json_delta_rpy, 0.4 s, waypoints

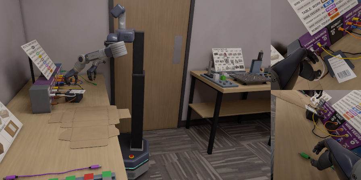R 344 -162 57, -3 10 -99, 50 87 7, 23, tips 15 28 124, 24 66 125, 6 66 125, -10 40 66, -21 39 60. L 378 329 173, 2 -21 -98, -100 -8 0, 28, tips 15 -25 124, 23 -68 125, 7 -69 126, -10 -41 66, -21 -39 59. Base. Camera -149 1757 667, 3 -94 -35, -100 -4 2

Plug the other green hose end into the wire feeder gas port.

{"right": {"position": {"x": -18.2, "y": 9.2, "z": -28.1}, "rotation": {"roll": -3.4, "pitch": -5.9, "yaw": -2.8}, "thumb": {"thumb_x": 0.1, "thumb_y": -0.3, "thumb_z": 0.1}, "index": {"index_x": -0.2, "index_y": -0.2, "index_z": 0.0}, "middle": {"middle_x": 0.0, "middle_y": 0.2, "middle_z": 0.1}, "ring": {"ring_x": -0.1, "ring_y": 0.0, "ring_z": 0.0}, "little": {"little_x": 0.7, "little_y": 0.0, "little_z": 0.0}}, "left": {"position": {"x": -0.4, "y": 0.1, "z": 0.1}, "grip": 0.29, "thumb": {"thumb_x": 0.0, "thumb_y": -0.3, "thumb_z": 0.3}, "index": {"index_x": 0.0, "index_y": 0.8, "index_z": 0.0}, "middle": {"middle_x": 0.0, "middle_y": -0.1, "middle_z": 0.0}, "ring": {"ring_x": 0.0, "ring_y": 0.0, "ring_z": 0.1}, "little": {"little_x": -0.5, "little_y": 0.0, "little_z": 0.1}}}
